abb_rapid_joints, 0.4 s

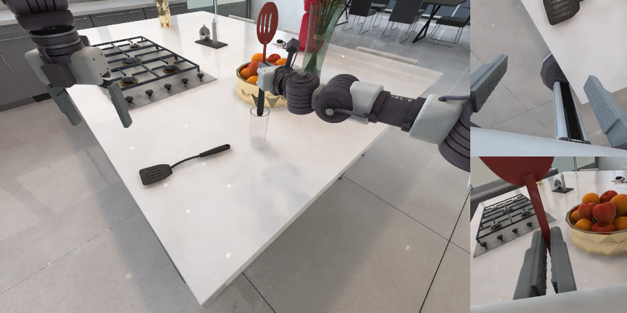R joints 96 28 -101 88 -1 -36 101, 792 -31 290, 93 37 -7, 37 -93 0, 8. L joints -33 146 43 91 -82 44 130, 493 321 278, 0 0 -100, 0 -100 0, 104. Torso joints 728. Head 4 44. Camera 138 6 533, 71 5 -70, 7 -100 0
T_ROB_R: MoveAbsJ [96.5,28.3,-101.4,87.6,-1.3,-36.5,100.7], vmax, fine, tool0;
T_ROB_R: g_MoveTo 7.8;
T_ROB_L: MoveAbsJ [-33.4,146.1,42.8,90.5,-82.3,43.7,130.2], vmax, fine, tool0;
T_ROB_L: g_MoveTo 104.0;
Set_torso [728.4];
Set_head [3.9,44.0];

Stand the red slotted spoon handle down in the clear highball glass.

T_ROB_R: MoveAbsJ [93.4,26.7,-101.7,84.6,-0.7,-35.3,99.3], vmax, fine, tool0;
T_ROB_R: g_MoveTo 0.0;
T_ROB_L: MoveAbsJ [-33.3,146.1,42.8,90.5,-82.4,43.8,130.1], vmax, fine, tool0;
